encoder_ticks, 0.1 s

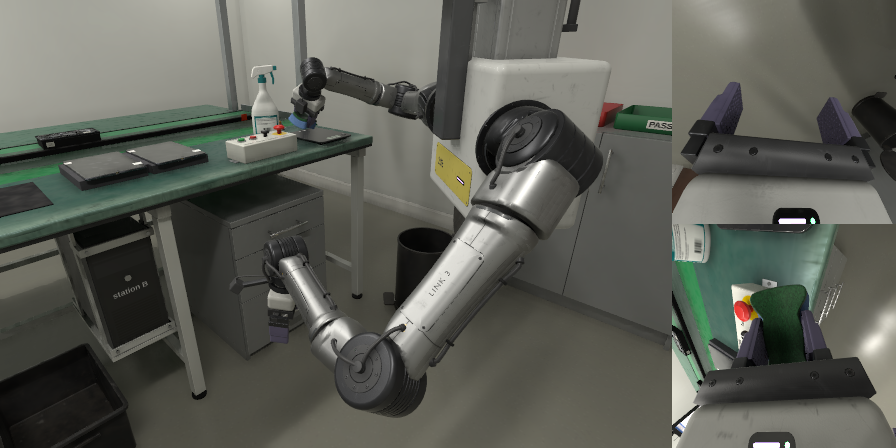R joints -23 81 39 116 52 -106 -46, 379 -618 904, 19 -55 -82, -78 42 -46, 41. L joints 39 20 -66 103 42 -92 -123, 437 25 587, 9 -12 -99, -18 -98 11, 94. Torso joints 136. Base. Camera 360 767 1156, -5 -91 -42, -100 6 -2
1789,2966,2490,3368,2642,844,1526,41,2497,2278,1297,3218,2531,1007,654,94,136,0,0,2048

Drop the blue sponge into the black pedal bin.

1789,2969,2487,3371,2644,844,1532,38,2497,2282,1298,3221,2532,1007,653,94,136,-42,-37,1985
